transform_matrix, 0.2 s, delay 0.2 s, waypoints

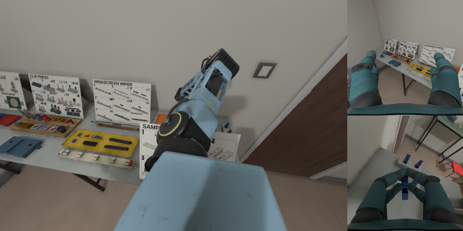R -63 -648 133, -82 -2 -57, -27 89 36, 0, tips 19 -3 130, 19 7 130, -19 12 130, -19 -13 130. L 453 140 517, 62 -78 -7, -78 -62 -6, 112, tips 19 66 131, 19 -66 131, -19 -66 131, -19 66 131. Base. Head -80 44. Camera 65 -82 640, 13 -71 -70, -98 -18 0
right matrix: -0.502 -0.265 -0.823 -0.063 -0.446 0.895 -0.016 -0.648 0.741 0.360 -0.567 0.133; gripper: 0.000; thumb: 0.019 -0.003 0.130; index: 0.019 0.007 0.130; middle: -0.019 0.012 0.130; ring: -0.019 -0.013 0.130
left matrix: -0.003 -0.782 0.624 0.453 -0.096 -0.621 -0.778 0.140 0.995 -0.062 -0.074 0.517; gripper: 0.112; thumb: 0.019 0.066 0.131; index: 0.019 -0.066 0.131; middle: -0.019 -0.066 0.131; ring: -0.019 0.066 0.131
base: 0.000 0.000 0.000
head: -1.394 0.769

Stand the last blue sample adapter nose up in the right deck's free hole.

right matrix: -0.336 -0.028 -0.941 -0.120 -0.013 1.000 -0.025 -0.643 0.942 0.004 -0.337 0.157; gripper: 0.001; thumb: 0.019 0.016 0.119; index: 0.019 -0.021 0.113; middle: -0.019 -0.017 0.113; ring: -0.019 0.015 0.114
left matrix: -0.003 -0.776 0.631 0.455 -0.092 -0.628 -0.772 0.139 0.996 -0.060 -0.070 0.517
base: 0.001 0.000 0.000
